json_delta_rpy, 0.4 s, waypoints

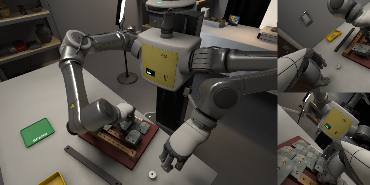R 480 73 56, -11 -3 -99, -99 -13 11, 52, tips 13 17 134, 26 85 135, 7 85 135, -11 45 62. L 527 330 127, 0 0 -100, -97 23 0, 35, tips 14 -25 134, 25 -76 135, 7 -77 135, -11 -43 71. Base. Camera 771 408 589, -58 -50 -64, -63 78 -4

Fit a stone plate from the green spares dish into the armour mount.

{"right": {"position": {"x": 0.0, "y": -0.3, "z": -2.2}, "rotation": {"roll": -0.1, "pitch": -0.3, "yaw": 0.1}, "grip": 0.36, "thumb": {"thumb_x": -1.0, "thumb_y": 7.9, "thumb_z": -1.0}, "index": {"index_x": -1.1, "index_y": -3.5, "index_z": 0.1}, "middle": {"middle_x": -0.1, "middle_y": -3.8, "middle_z": -0.4}, "ring": {"ring_x": 0.0, "ring_y": 0.0, "ring_z": -0.1}}, "left": {"position": {"x": -0.4, "y": -0.2, "z": 0.3}, "rotation": {"roll": 0.1, "pitch": 0.2, "yaw": 0.3}, "grip": 0.35, "thumb": {"thumb_x": 0.5, "thumb_y": 0.1, "thumb_z": -0.8}, "index": {"index_x": 0.0, "index_y": 0.1, "index_z": 0.0}, "middle": {"middle_x": -0.1, "middle_y": 0.0, "middle_z": -0.6}, "ring": {"ring_x": 0.0, "ring_y": 0.0, "ring_z": 0.1}}, "base": {"forward": 0.1, "left": 0.0, "turn_left": 0.0}}
